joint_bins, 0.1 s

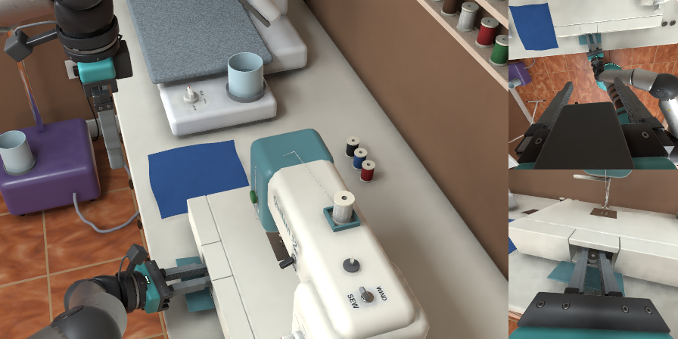R joints 83 -23 -136 77 -164 80 133, 480 189 36, 94 17 -28, 18 -98 -1, 19. L joints 133 42 -94 87 -57 115 -128, 358 181 396, 0 0 -100, 0 -100 0, 80. Torso joints 194. Camera 362 -471 935, 21 69 -69, 96 -29 -1

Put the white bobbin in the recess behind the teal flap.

127 128 127 125 127 126 128 0 128 128 128 128 128 128 128 255 128
